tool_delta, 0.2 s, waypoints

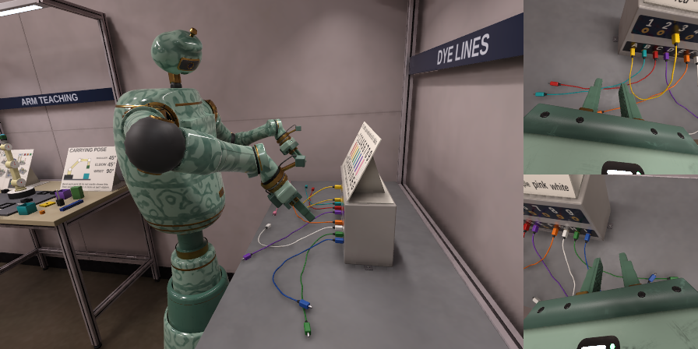R 100 323 694, 61 78 10, 16 0 -99, 30. L 167 321 1263, 58 78 -22, -36 1 -93, 30. Base. Camera 528, -2 28 96, 100 8 0

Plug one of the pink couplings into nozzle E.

R500500500 L500500500 B498456471
